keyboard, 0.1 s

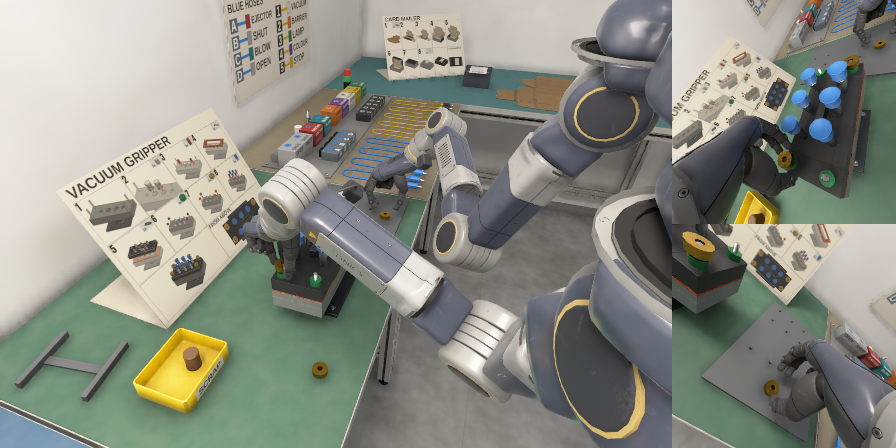R 126 558 886, 0 100 0, -95 0 30, 37, tips 15 21 124, 24 73 125, 6 72 125, -10 41 66, -21 39 59. L -90 476 559, 0 100 0, 45 0 -89, 30, tips 14 -24 124, 24 -69 126, 5 -68 125, -10 -41 58, -22 -40 53. Base. Camera 1411, 0 57 82, 100 0 0

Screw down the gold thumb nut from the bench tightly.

R> x1 L> z6 ring 0 1 5
